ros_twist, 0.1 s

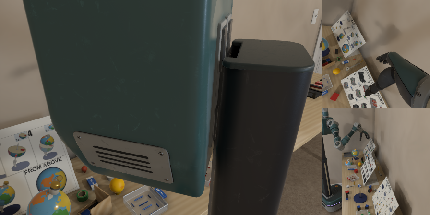R 304 -471 476, 0 0 -100, 100 0 0, 96, tips 15 -12 123, 21 106 124, 4 106 125, -13 107 122, -28 104 102. Base. Camera -78 292 709, 31 -84 -44, -94 -34 -2

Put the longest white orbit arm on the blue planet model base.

twist: {linear: {x: 0.000, y: 0.000, z: 0.000}, angular: {x: 0.00, y: 0.00, z: 0.00}}
gripper: {position: 0.096}
thumb: {thumb_x: 0.000, thumb_y: 0.000, thumb_z: 0.000}
index: {index_x: 0.000, index_y: 0.000, index_z: 0.000}
middle: {middle_x: 0.000, middle_y: 0.000, middle_z: 0.000}
ring: {ring_x: 0.000, ring_y: 0.000, ring_z: 0.000}
little: {little_x: 0.000, little_y: 0.000, little_z: 0.000}
cmd_vel: {linear: {x: 0.040, y: 0.113}, angular: {z: 0.15}}
